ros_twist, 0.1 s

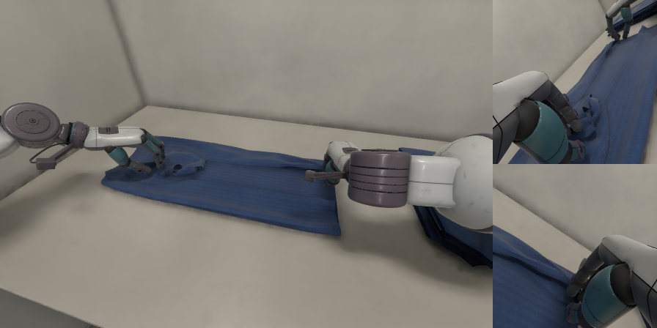R 674 -235 853, 32 -8 -94, 91 -24 33, 12, tips 21 42 153, 30 74 155, 6 75 155. L 704 276 867, 17 -29 -94, -47 81 -34, 16, tips 21 -40 153, 30 -76 154, 6 -76 154. Base. Head 0 40. Camera 261 0 1245, 77 0 -64, 0 -100 0

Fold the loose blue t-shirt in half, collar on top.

right_twist: {linear: {x: -0.045, y: 0.008, z: 0.019}, angular: {x: 0.00, y: 0.00, z: 0.00}}
right_gripper: {position: 0.029}
right_thumb: {thumb_x: 0.000, thumb_y: -0.018, thumb_z: 0.000}
right_index: {index_x: 0.000, index_y: 0.019, index_z: 0.000}
right_middle: {middle_x: 0.000, middle_y: 0.017, middle_z: -0.001}
left_twist: {linear: {x: -0.034, y: 0.027, z: 0.024}, angular: {x: 0.00, y: 0.00, z: 0.00}}
left_gripper: {position: 0.030}
left_thumb: {thumb_x: 0.001, thumb_y: 0.009, thumb_z: 0.000}
left_index: {index_x: -0.001, index_y: -0.009, index_z: 0.000}
left_middle: {middle_x: 0.000, middle_y: -0.010, middle_z: 0.000}
cmd_vel: {linear: {x: 0.000, y: 0.000}, angular: {z: 0.00}}
head: {pan: 0.00, tilt: 0.00}
